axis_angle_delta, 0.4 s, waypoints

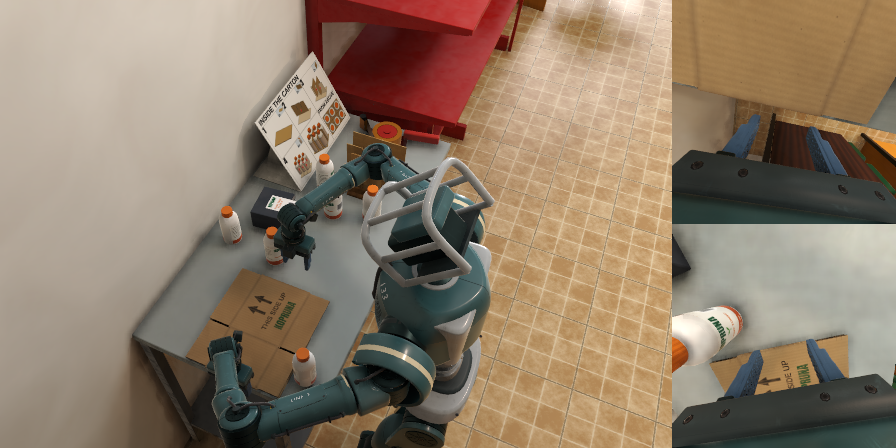R 455 -145 961, 0 0 -100, -100 2 0, 61. L 459 245 885, -1 0 -100, -100 2 1, 64. Base. Camera -73 765 2432, 25 -58 -78, -92 -39 -1

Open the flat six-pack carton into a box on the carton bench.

right position: 0.0 0.9 -4.8; rotation: 0.71 0.00 -0.71 0.7
left position: 0.6 0.4 -1.1; rotation: 0.09 -0.77 -0.63 0.3; gripper: 6.8
